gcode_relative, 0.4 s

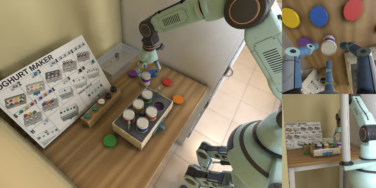R 559 -14 912, 0 0 -100, -71 71 -1, 62, tips 0 -39 146, 34 19 146, -34 19 147. Base. Camera 221 545 1527, 34 -53 -78, -81 -59 4

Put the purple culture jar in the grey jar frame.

G91 G1 X0.1 Y0.1 Z-22.2 A0.0 B0.0 C0.0 S48.3
M100 (thumb) 0.0 8.0 0.0
M100 (index) -7.8 -4.9 0.2
M100 (middle) 8.0 -4.5 0.0
